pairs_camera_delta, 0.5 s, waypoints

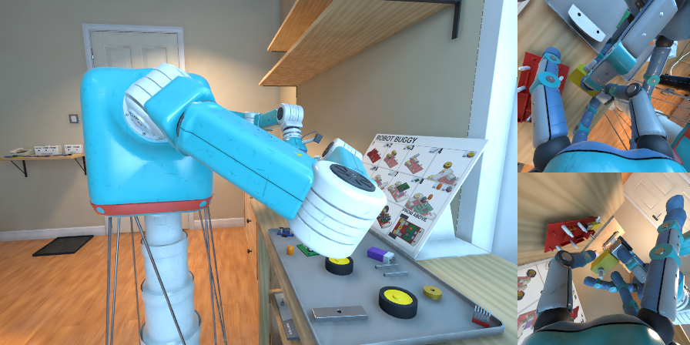R 148 22 801, -16 25 95, -2 -97 25, 35, tips 0 -24 123, 92 0 112, 0 24 123, -96 0 109. L 113 19 814, 6 97 -25, 10 -26 -96, 11, tips 0 12 123, 77 0 122, 0 -12 123, -78 0 121. Base. Camera 1111, -1 -98 -17

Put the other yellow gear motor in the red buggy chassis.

R: position x=+7 y=-9 z=-46 rotation rx=+0.0 ry=+0.0 rz=+0.1 thumb thumb_x=+0 thumb_y=+0 thumb_z=+0 index index_x=+3 index_y=+0 index_z=-3 middle middle_x=+0 middle_y=+1 middle_z=+0 ring ring_x=+0 ring_y=+0 ring_z=+0 | L: position x=+0 y=+0 z=+0 rotation rx=+0.1 ry=+0.1 rz=+0.0 grip=-10 thumb thumb_x=+0 thumb_y=-25 thumb_z=-19 index index_x=+0 index_y=+0 index_z=+0 middle middle_x=+0 middle_y=+35 middle_z=-31 ring ring_x=+0 ring_y=+0 ring_z=+0 | base forward=+0 left=+0 turn_left=+0.0
